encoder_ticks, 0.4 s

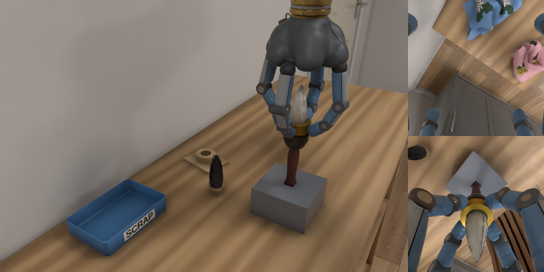R joints 49 97 -105 122 87 -73 -112, 567 -187 190, 0 0 -100, -100 -7 0, 41, tips 0 -30 179, 31 0 179, 0 31 178, -29 0 179. L joints 69 87 -82 93 -93 98 -66, 675 516 296, 0 0 -100, 0 -100 0, 195, tips 0 110 179, 110 0 179, 0 -110 179, -110 0 179. Torso joints 433. Camera 297 336 461, 61 -64 -46, -73 -68 -2
2609,3152,851,3439,3043,1214,776,41,0,-30,179,31,0,179,0,31,178,-29,0,179,2832,3033,1110,3110,989,3159,1296,195,0,110,179,110,0,179,0,-110,179,-110,0,179,433

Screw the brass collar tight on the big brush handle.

2608,3148,857,3439,3044,1205,1288,25,0,-9,168,2,0,163,0,5,165,0,0,163,2833,3034,1112,3110,991,3161,1297,195,0,110,179,110,0,179,0,-110,179,-110,0,179,430
